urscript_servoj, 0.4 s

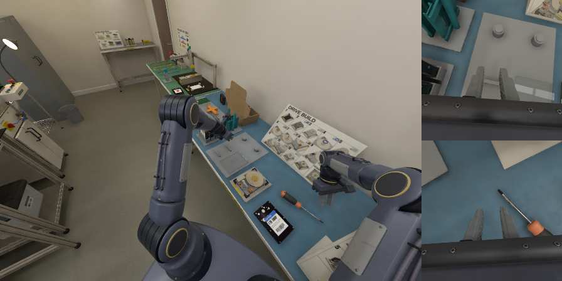R joints -4 54 -10 74 -33 77 -21, 509 -296 82, -33 -34 -88, -60 79 -7, 26. L joints -3 42 -20 89 51 19 102, 652 248 126, 60 -22 -77, -34 -94 0, 24. Torso joints 580. Camera 45 40 736, 61 34 -72, 49 -87 0
servoj([-0.0705, 0.9371, -0.1738, 1.2852, -0.5677, 1.3405, -0.3752]) # right
rq_move(195) # right
servoj([-0.0549, 0.7363, -0.3472, 1.5481, 0.8873, 0.3335, 1.7747]) # left
rq_move(200) # left
set_torso([0.580])

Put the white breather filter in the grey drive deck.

servoj([0.0584, 0.9275, -0.1988, 1.2289, -0.7351, 1.2644, -0.7482]) # right
